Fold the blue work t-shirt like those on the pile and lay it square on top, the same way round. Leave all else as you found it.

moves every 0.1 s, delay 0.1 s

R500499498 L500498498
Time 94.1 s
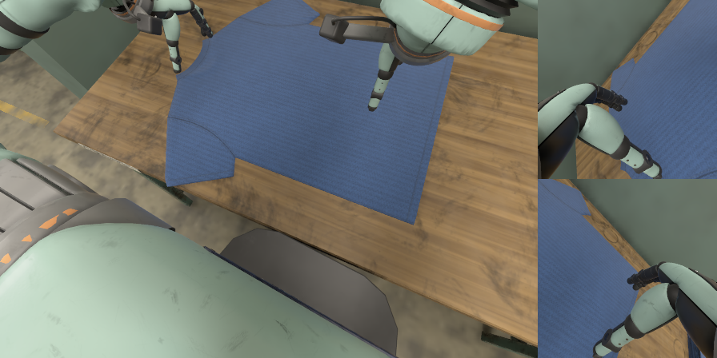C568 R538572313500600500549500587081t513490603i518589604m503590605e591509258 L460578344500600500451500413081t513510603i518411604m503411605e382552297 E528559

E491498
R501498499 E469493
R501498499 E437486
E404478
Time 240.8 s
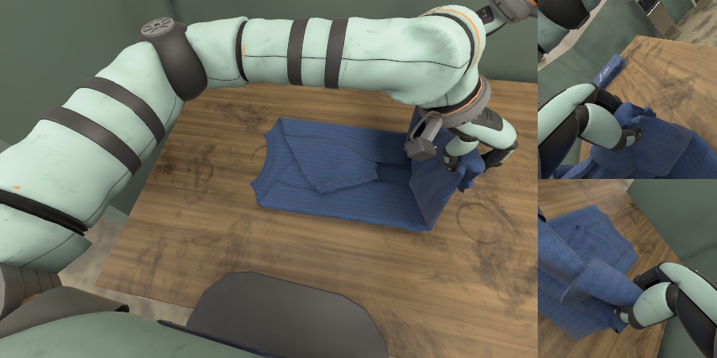C562 R579582341517598497404518519005t514533603i517550604m504551604e607539269 L569581292517598496404517520010t513469603i517448605m503445604e468550316 E514552

Li500512496m501504499
hold
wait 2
R496499499500500499500 L496500499500500499500
R494501499 L494501500500500498500
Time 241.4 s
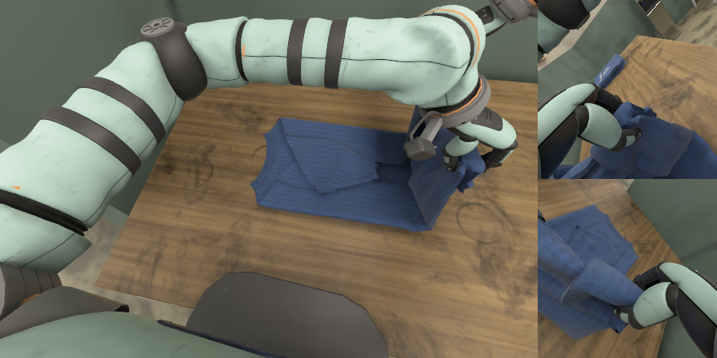C562 R579582341517598497404518519005t514533603i517550604m504551604e607539269 L569581292517598496404517520010t513469603i518447605m504445605e468550316 E514552

R492502500500500498500 L492502500500500498500
R491503501500500497500 L491502500499500498500
R490503501499500497500 L490503501499500497500
R490503500499500497500 L490505501500500497500
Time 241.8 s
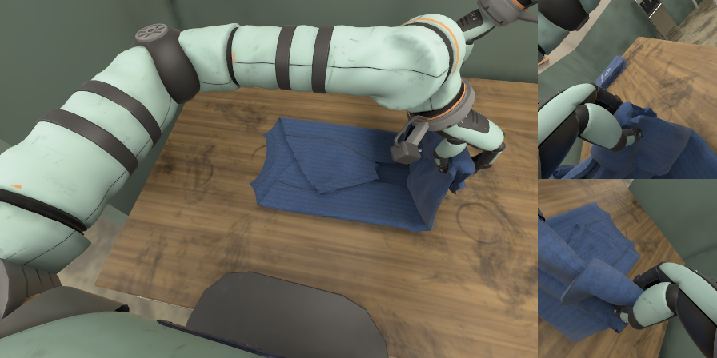C562 R576584341521598496404521519005t514533603i517550604m504551604e606539271 L566583293520598495404521519010t513469603i518447605m504445605e463553317 E514552

R489505500500500496500 L489505501500500497500
R488506500500500496500 L488506501499501496500
R487506501499500496500 L486507501499501496500
R486506502499500496500 L485507501499500496500
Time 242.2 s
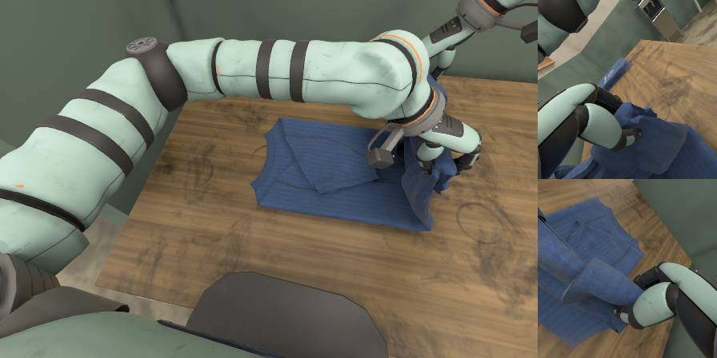C562 R571587342526596495405526519005t514533603i517550604m504551604e603540273 L561586294526596494406526520010t513468603i518447605m504445605e456559318 E514552

R485507502500500495500 L485508502499500495500
R484508501500500495500 L485509501499500495500
R484509501499500495500 L485509501499500495500
R484510501499500495500 L484510501499500495500
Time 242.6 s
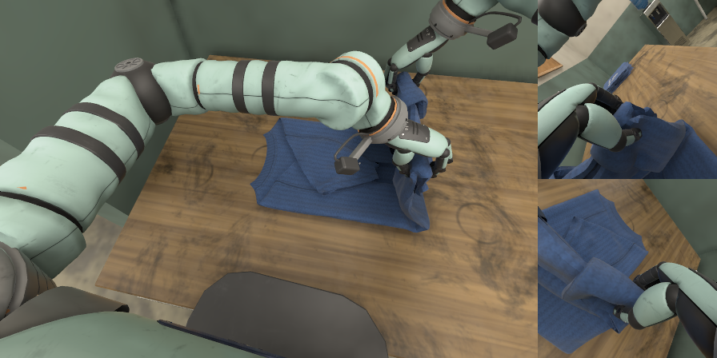C562 R566590343532595494407532519005t514533603i517550604m504551604e600540276 L556590295532595493407532519010t513468603i518447605m504445605e450564318 E514552

R485510501499500495500 L484510502499500495500
R484510501499501494500 L484511502499501495500
R484511502499500494500 L484511502499501495500
R484511502500500495500 L484512502499500494500
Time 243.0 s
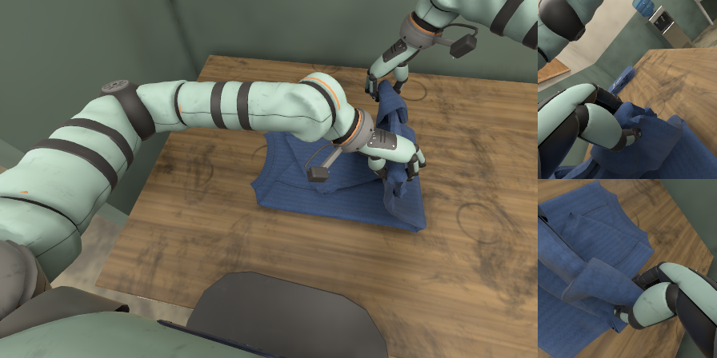C562 R559596344541591491411541519005t514533603i517550604m504551604e592542281 L549596296540591491411541519009t513468603i518447605m504445605e438573316 E514552

R484511501500500495500 L485512501499500494500
R485512501499500494500 L485512501499500494500
R486512501499500494500i500491497 L485513501499500495500
R486512501499500494500 L486513501499500495500
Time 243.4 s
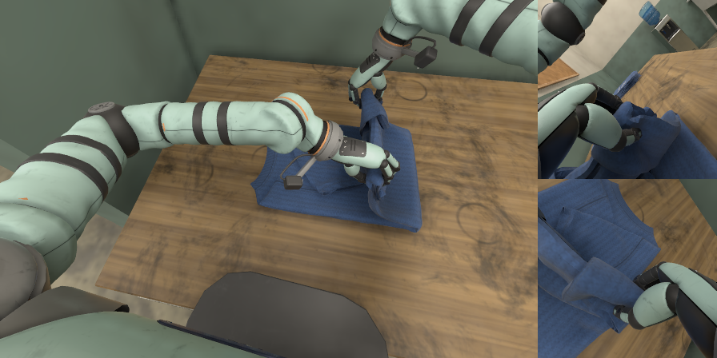C562 R553601346547588490414548518005t514533603i517550604m504551604e586543284 L543601297547588490414548518009t513468603i518447605m504445605e431579313 E514552

R487511501500500495500 L487512501499500494500
R487511501500500495500t501513495 L487512501499500494500
R488511501499500495500 L488512501499500495500
R488511500499500495500i500491497 L489511501499501496500
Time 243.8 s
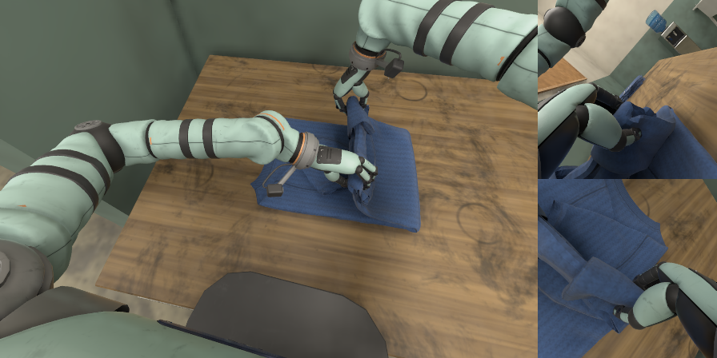C562 R548607347554583489418555517005t514533603i517550604m504551604e578546287 L538607299555583489419556517009t513468603i518447605m504445605e423584308 E514552

R489511500500500495500m500496499 L489511500499501496500
R491510501500500495500 L490510500499500495500
R491509500500500496500 L491509500500500496500
R491508500500500497500i499490497 L492509500500500496500
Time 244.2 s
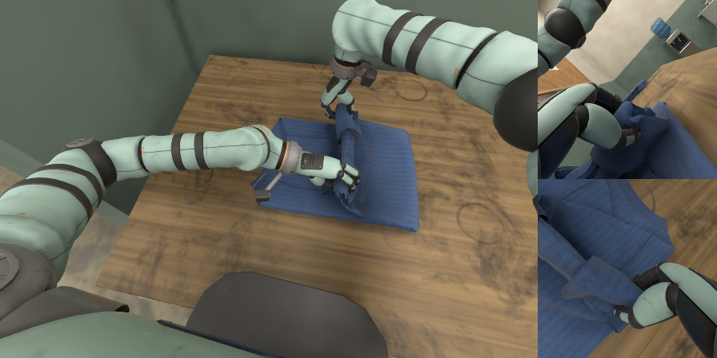C562 R543612348560579487423562516005t514533603i518550604m504551605e569549289 L533612300560579487423561516009t513468603i518447605m504445605e417590303 E514552

R493508500500500498500 L493508499
R494507499500500499500 L494507499
R495506499t500514494m500496498 L495506500
R496505499 L496506500
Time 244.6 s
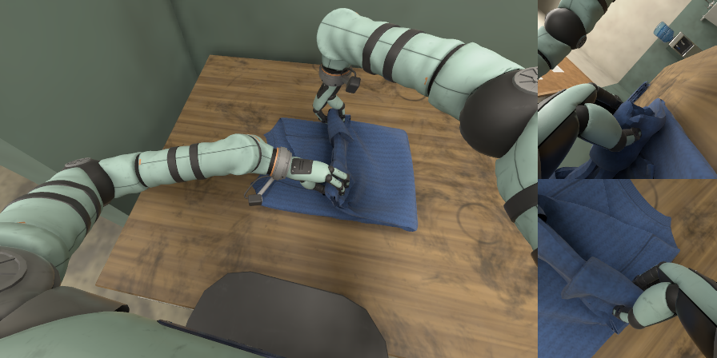C562 R540616348563577486425564516005t514533603i518549605m504551605e563552290 L530616300563577487425564516009t513468603i518447605m504445605e414595297 E514552

R496504499 L497505499
R497502499 L497503499
R499500498
R500499498 L500499499
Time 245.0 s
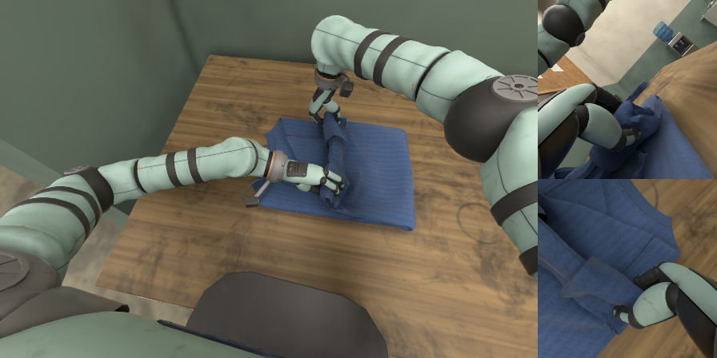C562 R538619349563577486425564516004t514533603i518549605m504550604e560554290 L528619301563577487425564516009t513468603i518447605m504445605e413597295 E514552

hold
hold
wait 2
R502498497
hold
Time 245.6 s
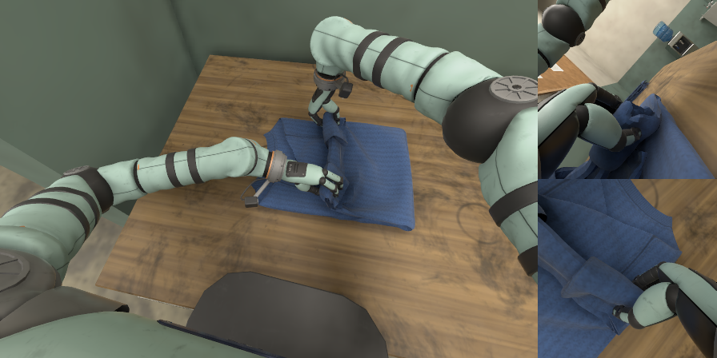C562 R538619349563577487425564516004t514533603i518549605m504550604e560554290 L528619301563577487425564516009t513468603i518447605m504445605e413597295 E514552

hold
hold
hold
R500499498 L499499499
R499499498 L498499499
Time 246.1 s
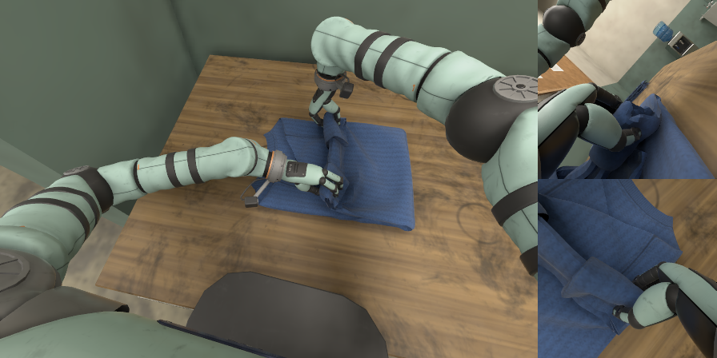C562 R538619349563577487425564516004t514533603i518549605m504550604e561554290 L528619301563577487425564516009t513468603i518447605m504445605e413597295 E514552

R497499498 L497499499
R496499499 L496499499
R496499499 L496500499
R497499498 L496500499
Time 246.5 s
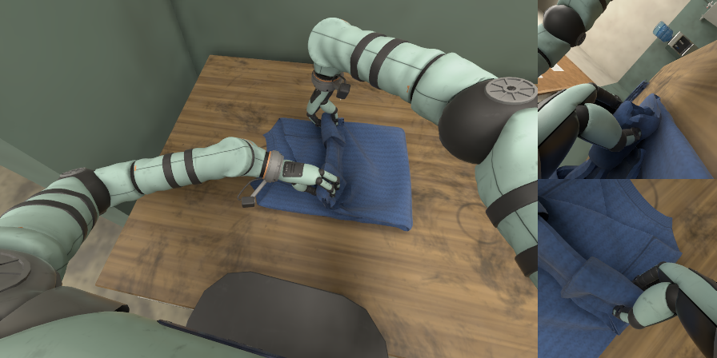C562 R537619349563577486425564516004t514533603i518549605m504550604e559555290 L526619301563577487425564516009t513468603i518447605m504445605e412597294 E514552

R497499498 L497499499
L498499498
hold
R500498498
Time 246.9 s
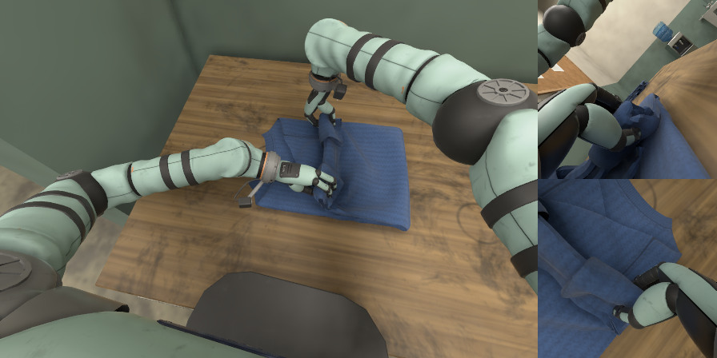C562 R536620349563577486425564516004t514533603i518549605m504550604e557555290 L525620301563577487425564516009t513468603i518447605m504445605e411598293 E514552

L500498499
hold
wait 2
R501498498500500501500 L500498499500500501500
R500497499501500503500t500509496i500493497m500498499 L500497499501500503500t501493498i500509497m500503499
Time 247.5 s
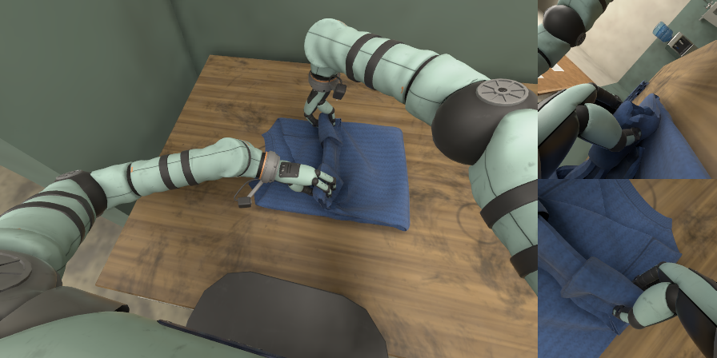C562 R535620349563577487425564516004t514533603i518549605m504550604e557555290 L525620301563577487425564516009t513468603i518447605m504445605e410598293 E514552

R499497499501500504500t499498500i500502500m500503501 L500496499501500503500t500503500i500502499m499500500
R500497498501500504500t499494501i500503500 L500496499501500503500t499509501i500497500m500499500
R500496498501500504500t499487501i500510501m500508501e504497501 L500497499501500504500t499512501i500494500m500496500
R500496498501500504500t499491501i500505500m499503500 L500496499501500504500i500496500m500498500
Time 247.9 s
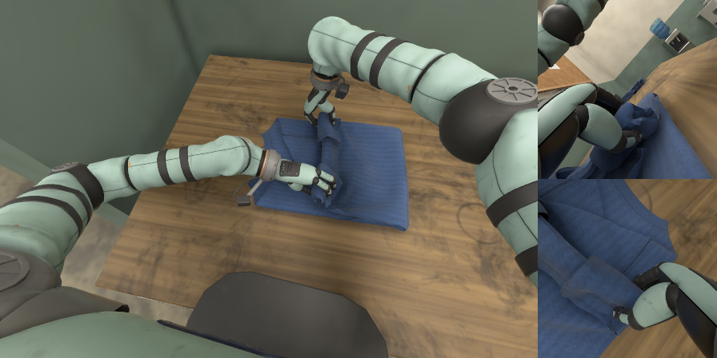C562 R535619349559580488422560517009t514530604i518551605m504553605e560555290 L524619301560579488422561517014t513472603i518446605m503445605e410594296 E514552

R499497498501500504500t499489500i500508500m500506500 L500496498500500504500t500511501i500493500m500494500
R500497498501500504500t500498500i500501500m500501500 L500497498500500505500t500503500i500497500m500498500
R500496498501500505500t500494500i500506500m500506500 L500497499501500505500t500505500i500494500m500494500e502485512
R500496498501500505500t500499500i500501500m500502500 L500496499501500505500t500501500i500498500m500497500
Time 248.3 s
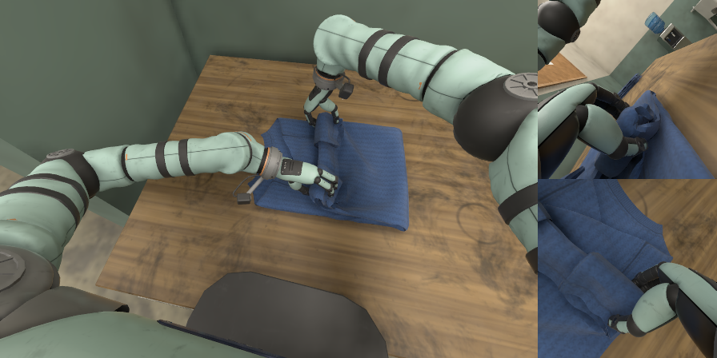C562 R534619349553584489418555518027t513519604i518559605m504558605e564553290 L524619301553584489418555517032t512483604i518439605m504440605e410587301 E514552

R500497498501500505500t500493500i500507500m500508500 L500496499501500505500t500505500i500494500m500494500
R501497498501500505500t500498500i500502500m500502500 L500497499501500505500t500502500i500498500m500498500
R501497497501500506500t500493500i500507500m500507500 L501497498501500506500t500506500i500493500m500493500
R500497497501500506500t500498500i500501500m500501500 L501497498502500506500t500502500i500498500m500498500
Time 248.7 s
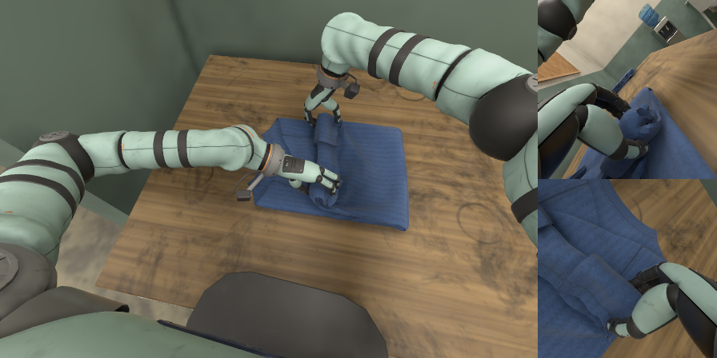C562 R534618349548587490415549519036t513515604i518564605m504564605e568553289 L523618301548587490415549518039t512487604i518435605m503435605e411583304 E514552

R501497498501500507500t500493500i500507500m500507500 L501497498502501507500t500507500i500493500m500493500
R501498497501500508500t500498500i500501500m500502500 L501497499501501507500t501502500i500499500m500498500
R502498497501500507500t500493500i500507500m500507500 L502497500501500507500t501507500i500494500m500493500
R501498497501500507500t500498500i500501500m500501500 L502497500502500508500t500502500i500499500m500498500
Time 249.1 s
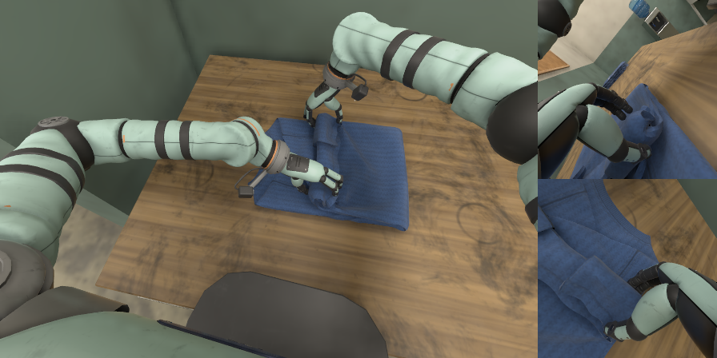C562 R533618349537592492410538519046t512510604i518569605m503569605e574555288 L523617301538592492410539519050t513492604i518429605m503429605e414577308 E514552

R501497497502500508500t500493500i500507500m500507500 L501497500502500508500t500507500i500493500m500493500
R500497496502500508500t500498500i500502500m500502500 L501497500501500508500t500502500i500498500m500498500
R501497497501500508500t500493500i500507500m500507500 L502498500501500507500t500507500i500493500m500493500
R501498497501500507500t500498500i500502500m500502500 L502498501502500507500t500502500i500498500m500498500
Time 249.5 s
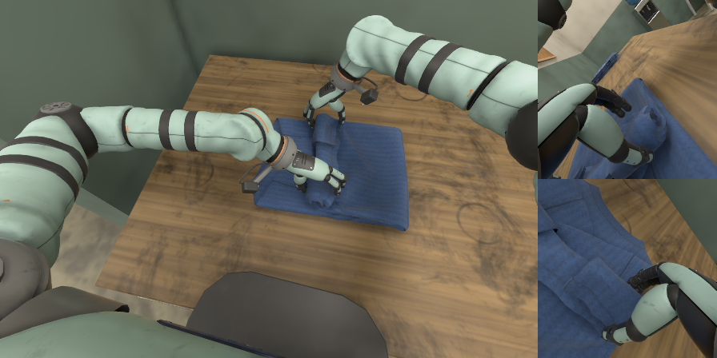C562 R533617348528596494406529520056t512505605i518574606m503574605e579556286 L523617302528596494406529520060t513497605i518424605m503424605e417574311 E514552

R501498497501500507500t500493500i500507500m500507500 L501497501502500508500t500508500i500493500m500493500
R501497497502500508500t500497500i500503500m500503500 L501497500502500508500t500503500i500498500m500498500
R502498497502500509500t500492500i500508500m500508500 L502497500502500508500t500507500i500493500m500493500
R502497497502500509500t501497500i500503500m500503500 L503497500502500509500t500503500i500497500m500497500
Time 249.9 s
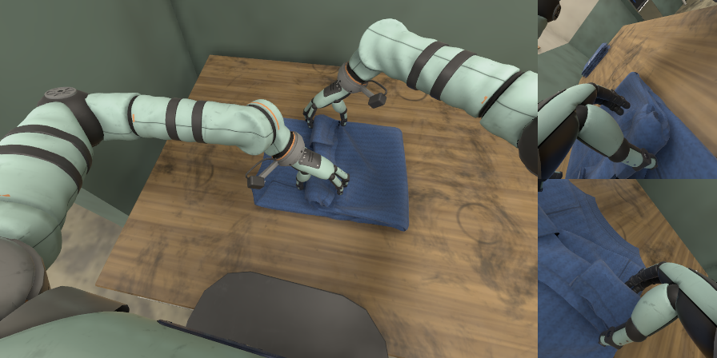C562 R533617348517598497404517521067t512500605i518579606m503579606e584559284 L523617303517598496404517521072t513503605i518419606m503419605e422570314 E514552

R502498496501500509500t501493499i500506499m500507499e509506495 L503498500502500509500t500505499i500495499m500495500
R502498496501500509500t500496499 L504498500501500509500m500497500
R503498497502500509500t500495499i500504499m500505500 L503498500501500509500i500497499m500497500
R503497497502500508500t500498500m500501500 L503497499502500509500
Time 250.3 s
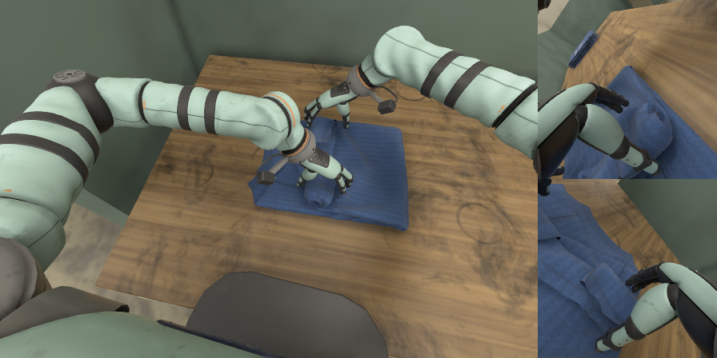C562 R533617347503600499402504521080t513493604i518585605m503586605e589561281 L524616303504600499402504521081t512507604i518414605m503414605e428565317 E514552

R504498497501500508500t500498500i500502500m500502501 L504497499502500508500t500502500m500498500
R503498497501500508500m500501500 L504497499502500507500t500501500m500499500
R503498497502500508500i500501500 L503497500502500507500t500501500i499499500m500498500
R503498497502500507500t500499500i500501500m500501500 L503498500502500507500t500501500i499498500
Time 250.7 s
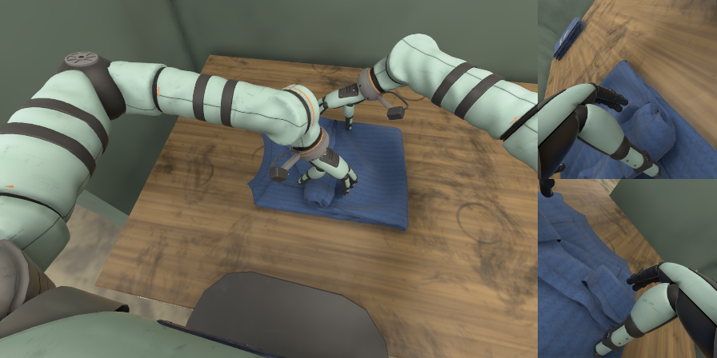C562 R534616346490599502403489521081t513490603i518588604m503589605e594566277 L525616304490599502403490521081t512510603i518412605m503412605e437559319 E514552

R503498497501500506500 L504498500502500507500
R503498497501500506500 L503498499501500506500
R502498498501500504500 L501498499
L500498499500500501500
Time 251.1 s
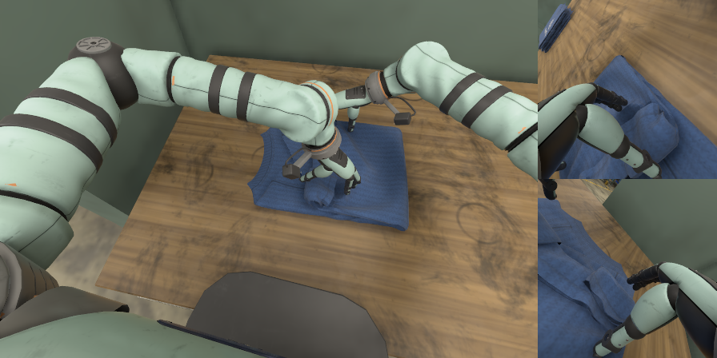C562 R535616345481598504404481521081t513490603i518589604m503589605e596569275 L526616304481598504404481521081t512511603i517412605m503411605e442556320 E514552

hold
hold
hold
R499498499
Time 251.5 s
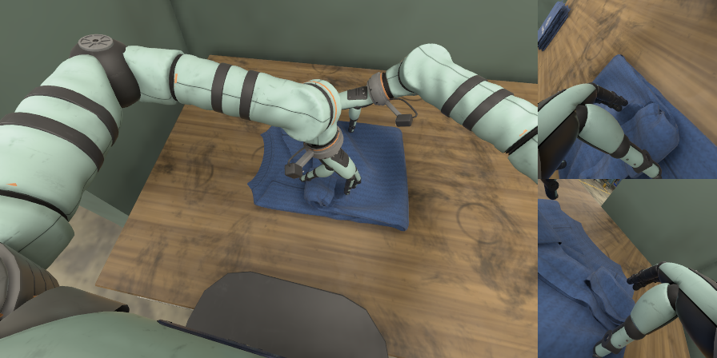C562 R536616345480598504404479520081t513489603i518589604m503589605e596569275 L526615304480598504404480521081t512511603i517412605m503411605e442555320 E514552

R498498499
hold
hold
hold
R499501498500500501500 L500500499501500501500
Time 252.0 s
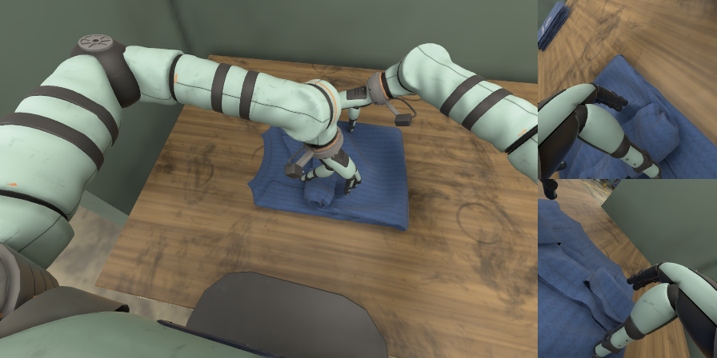C562 R535616345480598504404480520081t513489603i518589604m503589605e596569275 L526615304480598504404480521081t512511603i517412605m503411605e442555320 E514552

R499503498500500502500 L500503500501500502500
R499503498501500503500 L500504500500500503500
R498503498501500503500 L499503500500500503500
R497503498500500503500 L498503501501500503500
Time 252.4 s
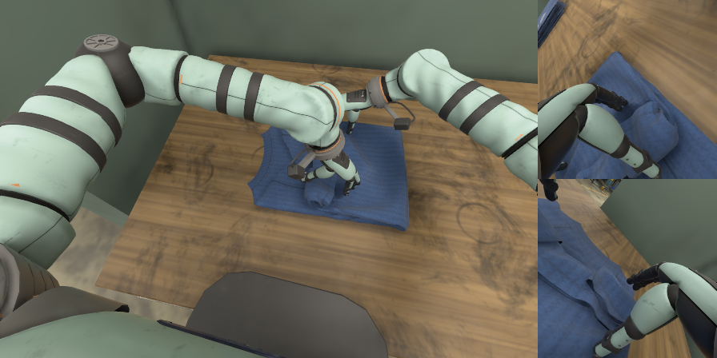C562 R535618345477597505405476520081t513489603i518589604m503589605e596571274 L526617304477597505405476521081t512511603i517413605m503411605e444556320 E514552

R497502498500500503500 L498502500501500503500
R497501499500501502500 L497501500501499502500
R496500500500502501500 L495500500501499501500
R493499501500503501500 L492499500501499501500
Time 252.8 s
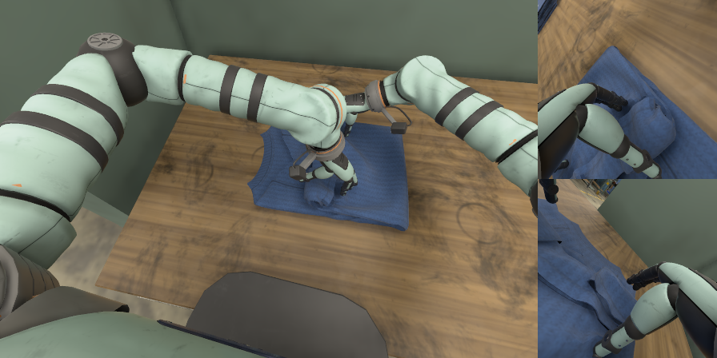C562 R533619345473596505406473521081t513489603i518589604m503589605e595574274 L525619305473596506406473519081t512511603i517413605m503411605e445555320 E514552

R490499502499504501500 L489499500
R488499503499504501500 L487499501500499501500
R487498504500504501500 L486499501500499501500
R487498503499504501500 L486499501
